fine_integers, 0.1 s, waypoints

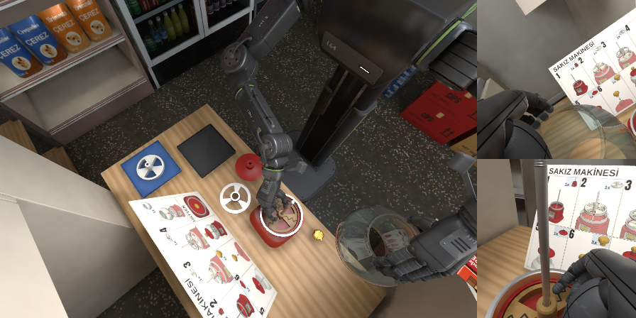R 515 181 998, -8 63 -77, 99 12 0, 21, tips 13 15 104, 13 62 105, 5 37 62, -8 33 55, -18 32 50. L 452 354 1237, 1 -14 -99, -100 -8 0, 81, tips 13 12 102, 18 -95 101, 4 -94 105, -11 -90 103, -24 -87 87. Base. Camera 682 199 1667, -25 -31 -92, -77 64 -1
51464,18133,99773,-16969,-19186,-6055,2149,1278,1546,10411,1267,6249,10482,541,3661,6221,-837,3338,5491,-1760,3247,4962,45195,35448,123722,22311,-20676,1500,8060,1287,1247,10229,1786,-9480,10050,367,-9407,10490,-1090,-8994,10269,-2401,-8665,8651,0,0,0

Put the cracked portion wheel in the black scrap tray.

51394,18339,99518,-17045,-19146,-6114,2276,1280,1471,10501,1272,6406,10565,543,3624,6187,-799,3340,5538,-1746,3258,4906,45183,35405,123793,22309,-20680,1504,8060,787,-353,10429,1778,-8250,10426,467,-7807,10690,-958,-8167,10454,-2398,-8677,8678,42,45,6
